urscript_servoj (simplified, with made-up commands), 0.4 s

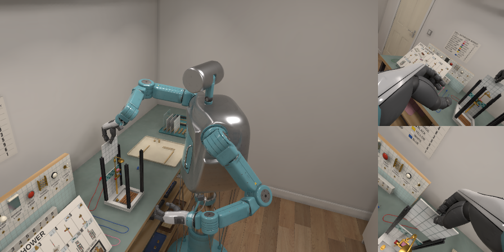R joints 101 20 -97 100 57 -97 107, 523 -94 370, 7 -3 -100, 88 -47 8, 0, tips 15 41 125, 21 55 125, 4 55 125. L joints -41 12 43 126 108 -57 5, 268 315 281, 36 -89 -26, -93 -38 0, 31, tips 15 -23 125, 21 -70 125, 4 -70 125. Torso joints 420. Base. Camera 337 1200 1125, -16 -88 -46, -99 15 6
right: servoj([1.7705, 0.3554, -1.6916, 1.7478, 1.0032, -1.6931, 1.8588])
right: rq_move(255)
right: set_thumb([0.015, 0.041, 0.125])
right: set_index([0.021, 0.055, 0.125])
right: set_middle([0.004, 0.055, 0.125])
left: servoj([-0.7167, 0.2093, 0.7487, 2.2045, 1.8855, -0.9899, 0.0882])
left: rq_move(172)
left: set_thumb([0.015, -0.023, 0.125])
left: set_index([0.021, -0.070, 0.125])
left: set_middle([0.004, -0.070, 0.125])
set_torso([0.420])
set_base([0.000, 0.000, 0.0000])

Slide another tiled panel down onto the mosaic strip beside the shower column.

right: servoj([1.7181, 0.3528, -1.7309, 1.7513, 0.9474, -1.6550, 1.8901])
right: set_thumb([0.016, 0.053, 0.120])
right: set_index([0.020, 0.047, 0.122])
right: set_middle([0.005, 0.051, 0.124])
left: servoj([-0.7175, 0.2100, 0.7501, 2.2062, 1.8863, -0.9897, 0.0899])
left: set_thumb([0.016, -0.023, 0.125])
left: set_middle([0.004, -0.069, 0.125])
set_base([0.000, 0.000, -0.0002])
